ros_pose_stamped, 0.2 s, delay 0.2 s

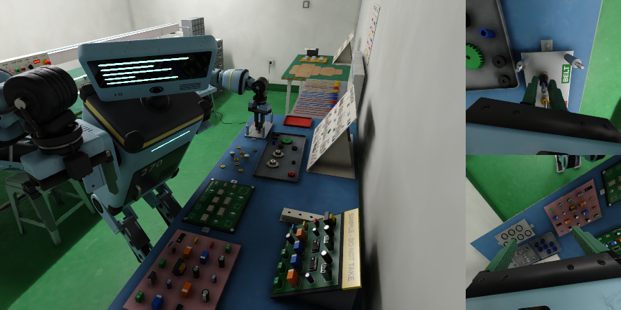R 379 -395 345, 0 0 -100, 0 100 0, 110. L 148 619 57, 1 0 -100, -100 0 -1, 22. Base. Camera 843 -562 682, -51 69 -51, 81 58 -2
right_pose: {position: {x: 0.3785, y: -0.3949, z: 0.3451}, orientation: {x: 0.000, y: 1.000, z: 0.000, w: 0.001}}
right_gripper: {position: 0.1100}
left_pose: {position: {x: 0.1480, y: 0.6186, z: 0.0570}, orientation: {x: -0.708, y: 0.707, z: -0.004, w: 0.001}}
left_gripper: {position: 0.0217}
base: {forward: 0.0000, left: 0.0000, turn_left: 0.000}

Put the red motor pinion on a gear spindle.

right_pose: {position: {x: 0.3784, y: -0.3949, z: 0.3451}, orientation: {x: 0.000, y: 1.000, z: 0.000, w: 0.001}}
left_pose: {position: {x: 0.1630, y: 0.6064, z: 0.1066}, orientation: {x: -0.686, y: 0.728, z: -0.003, w: -0.003}}
left_gripper: {position: 0.0211}
base: {forward: -0.0001, left: 0.0001, turn_left: 0.000}
